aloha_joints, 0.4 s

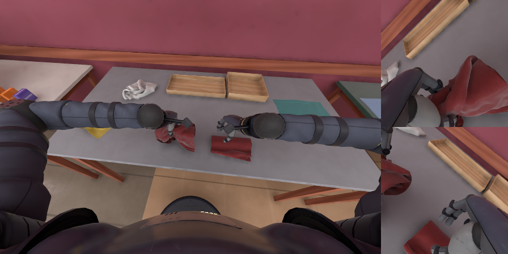R joints 81 62 -98 138 41 -62 80, 417 -142 118, -3 17 -99, 98 20 0, 41, tips 15 19 125, 24 75 125, 7 75 125, -10 40 66, -21 39 60. L joints 79 40 -95 128 43 -80 82, 447 80 106, -6 1 -100, -98 19 6, 18, tips 14 -24 125, 24 -57 126, 7 -59 126, -10 -41 57, -22 -41 51. Torso joints 683. Base. Head 0 54. Camera 123 0 584, 58 0 -81, 0 -100 0
[1.386, 0.695, -1.649, 2.226, 0.759, -1.392, 1.424, 0.19, 0.014, -0.024, 0.125, 0.024, -0.057, 0.126, 0.007, -0.059, 0.126, -0.010, -0.041, 0.057, -0.022, -0.041, 0.051, 1.411, 1.075, -1.711, 2.416, 0.713, -1.091, 1.403, 0.43, 0.015, 0.019, 0.125, 0.024, 0.075, 0.125, 0.007, 0.075, 0.125, -0.010, 0.040, 0.066, -0.021, 0.039, 0.060, 0.683, 0.000, 0.000, 0.000, -0.001, 0.950]

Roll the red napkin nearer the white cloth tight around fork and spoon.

[1.462, 0.686, -1.603, 2.223, 0.973, -1.443, 1.383, 0.04, 0.016, -0.039, 0.121, 0.022, -0.048, 0.123, 0.006, -0.052, 0.123, -0.010, -0.043, 0.056, -0.021, -0.041, 0.051, 1.411, 1.075, -1.711, 2.416, 0.714, -1.091, 1.402, 0.43, 0.015, 0.019, 0.125, 0.024, 0.075, 0.125, 0.007, 0.075, 0.125, -0.010, 0.040, 0.066, -0.021, 0.039, 0.060, 0.682, 0.000, 0.000, 0.000, -0.001, 0.949]
